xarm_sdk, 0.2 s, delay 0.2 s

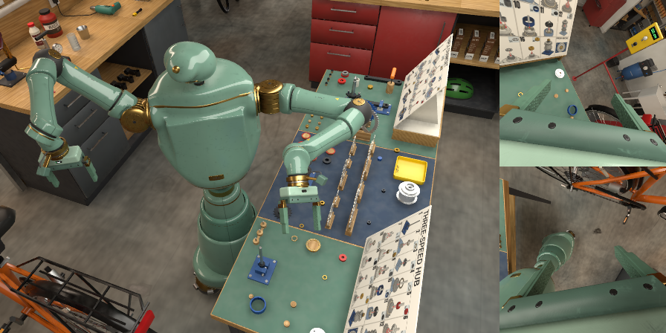R 306 -419 1271, 0 0 -100, 0 -100 0, 110. L 546 249 1182, 81 -8 -58, 26 -85 47, 110. Base. Camera 1167 89 2143, -68 3 -73, 13 99 -8
right.set_servo_cartesian([305.8, -419.4, 1270.8, -180.0, 0.0, 0.2])
right.set_gripper_position(850)
left.set_servo_cartesian([545.8, 248.9, 1181.6, 141.4, -41.6, 44.7])
left.set_gripper_position(850)
base.move(0.0, 0.0, 0.0)

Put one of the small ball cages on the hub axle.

right.set_servo_cartesian([305.8, -419.7, 1270.7, -180.0, 0.0, 0.2])
left.set_servo_cartesian([485.1, 325.5, 1133.2, 163.1, -33.9, 46.8])
